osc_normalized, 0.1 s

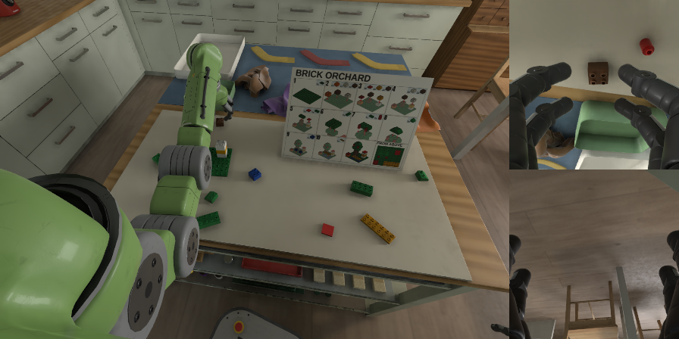R 307 -527 824, 3 -21 -98, 99 12 0, 126, tips 18 -74 147, 18 74 147, -18 74 147, -18 -74 147. L 675 427 964, 28 13 -95, -42 91 0, 41, tips 18 29 146, 18 -28 146, -18 -28 146, -18 29 147. Base. Head 24 52. Camera 103 30 1511, 56 25 -79, 40 -92 0

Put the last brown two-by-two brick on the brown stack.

[0.000, 0.000, 0.000, 0.000, 0.000, 0.000, -1.00, 0.000, 0.000, 0.000, 0.000, 0.000, 0.000, 0.000, 0.000, 0.000, 0.000, 0.000, 0.000, 0.093, 0.064, -0.062, 0.019, -0.031, 0.028, 0.31, 0.000, 0.000, 0.000, 0.000, 0.000, 0.000, 0.000, 0.000, 0.000, 0.000, 0.000, 0.000, 0.000, 0.000, 0.000, 0.000, 0.000]
